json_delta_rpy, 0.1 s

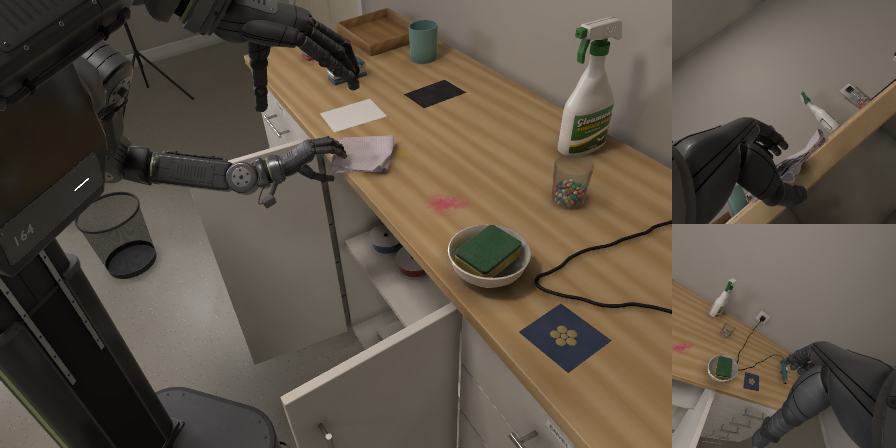R 521 63 1303, 16 8 -98, 89 43 17, 81, tips 13 -10 103, 18 89 104, 3 90 105, -11 90 102, -24 88 86. L 340 489 890, 72 46 -53, -45 -29 -85, 50, tips 13 -8 105, 18 -70 105, 3 -71 105, -11 -71 102, -23 -73 92. Camera 773 -417 1562, -35 69 -64, 93 35 -13

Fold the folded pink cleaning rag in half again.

{"left": {"position": {"x": 2.1, "y": 2.0, "z": 1.6}, "grip": 0.56, "thumb": {"thumb_x": 0.0, "thumb_y": -2.5, "thumb_z": 0.0}, "index": {"index_x": 0.0, "index_y": 1.1, "index_z": 0.0}, "ring": {"ring_x": 0.0, "ring_y": 1.1, "ring_z": 0.0}, "little": {"little_x": 0.5, "little_y": 2.1, "little_z": 0.8}}}
